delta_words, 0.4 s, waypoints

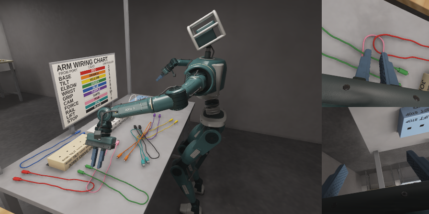R -2 391 1627, -61 77 19, -31 0 -95, 110. L -251 503 571, -15 88 -44, -98 -7 20, 17. Base. Camera 598, 1 39 92, 100 -3 0

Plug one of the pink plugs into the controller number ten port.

R right 0 L left 3 down 20 near 17 tipnear 3 cw 3 tipright 4
